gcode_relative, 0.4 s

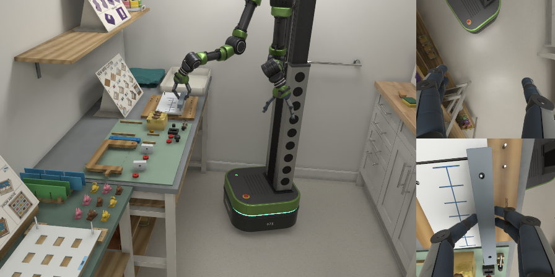R 571 25 93, -3 2 -100, -97 23 3, 23, tips 0 -20 145, 12 20 146, -12 20 146. L 137 488 167, 0 -6 -100, -78 62 -4, 126, tips 0 75 145, 12 -74 147, -12 -74 147. Base. Camera 847 2204 949, -18 -87 -46, -98 18 3

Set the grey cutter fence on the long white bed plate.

T1 G91 G1 X0.4 Y-1.2 Z-23.2 A-0.6 B-0.1 C0.0 S8.7
